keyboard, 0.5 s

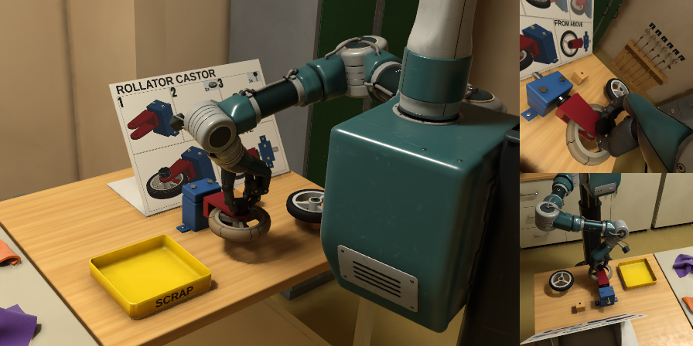R -6 605 1109, 0 100 0, 66 0 75, 26, tips 15 27 123, 24 69 125, 6 67 124, -10 40 64, -21 39 58. Base. Camera 1538, 2 44 90, 100 -5 0

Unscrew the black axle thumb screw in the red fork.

> q58 x16 thumb 1 8 -4 index -1 -8 -3 middle 0 -5 -2 ring 0 0 -4 little 0 1 -3 B 0 0 -0.1
